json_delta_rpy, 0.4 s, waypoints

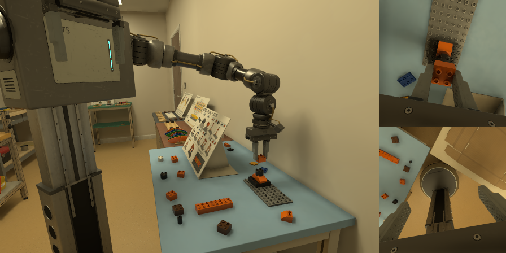R 363 -133 487, 0 0 -100, 0 -100 0, 110. L 554 410 126, 1 0 -100, -71 -70 0, 31. Camera 739 -378 439, -53 81 -23, 84 54 -3

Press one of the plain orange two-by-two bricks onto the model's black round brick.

{"right": {"position": {"x": -0.2, "y": 0.1, "z": -0.8}, "rotation": {"roll": 0.0, "pitch": 0.0, "yaw": -0.1}}, "left": {"position": {"x": 0.0, "y": 0.0, "z": -28.0}, "grip": 0.17}}
